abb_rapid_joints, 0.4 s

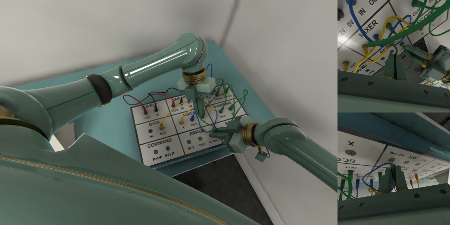R joints 51 41 -75 114 78 -58 -2, 392 -36 97, 9 63 -77, -99 13 0, 11. L joints 51 21 -49 98 115 -122 -86, 419 44 154, -25 -39 -89, -6 -91 42, 3. Torso joints 318. Base. Head 26 60. Camera 134 29 606, 45 21 -87, 43 -90 0
T_ROB_R: MoveAbsJ [50.7,41.1,-74.5,113.9,78.4,-58.5,-2.4], vmax, fine, tool0;
T_ROB_R: g_MoveTo 10.6;
T_ROB_L: MoveAbsJ [50.7,21.3,-49.5,98.1,115.0,-121.6,-85.5], vmax, fine, tool0;
T_ROB_L: g_MoveTo 2.5;
Set_torso [317.6];
Set_base [0.0,0.0,0.0];
Set_head [25.7,60.3];

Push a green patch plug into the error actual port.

T_ROB_R: MoveAbsJ [49.1,40.7,-74.9,111.9,77.3,-56.6,-4.7], vmax, fine, tool0;
T_ROB_R: g_MoveTo 0.0;
T_ROB_L: g_MoveTo 0.3;
Set_base [0.1,-0.2,0.0];
Set_head [25.6,60.3];
